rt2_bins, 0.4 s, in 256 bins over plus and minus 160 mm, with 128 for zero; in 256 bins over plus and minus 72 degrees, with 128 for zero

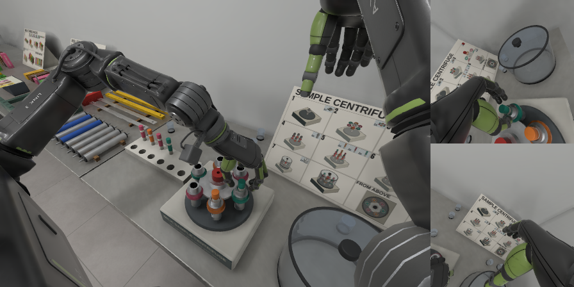R 520 -212 422, 0 0 -100, 100 0 0, 96, tips 15 -12 123, 21 106 124, 4 106 125, -13 107 122, -28 104 102. L 432 -134 180, 3 2 -100, -60 80 -1, 31, tips 15 -24 124, 24 -70 126, 7 -70 125, -10 -41 63, -21 -39 57. Base. Camera 164 -307 550, 57 54 -62, 67 -74 -3

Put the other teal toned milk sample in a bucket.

0 128 128 128 128 128 128 0 128 128 128 128 128 128 128 128 128 128 128 128 128 128 128 128 128 133 128 128 128 171 128 128 128 128 128 128 128 128 128 128 129 129 128 128 128 128 128 128
